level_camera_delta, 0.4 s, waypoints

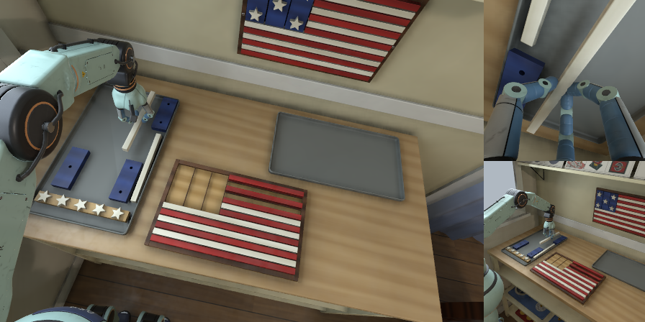R -256 757 536, 0 100 0, -98 0 20, 10, tips 0 -18 146, 6 8 143, -7 8 143. Base. Camera 1647, 9 88 46, 99 -10 0

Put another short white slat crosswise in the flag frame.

R508492496500500500490t500514494i496490496m504491496 B500500500
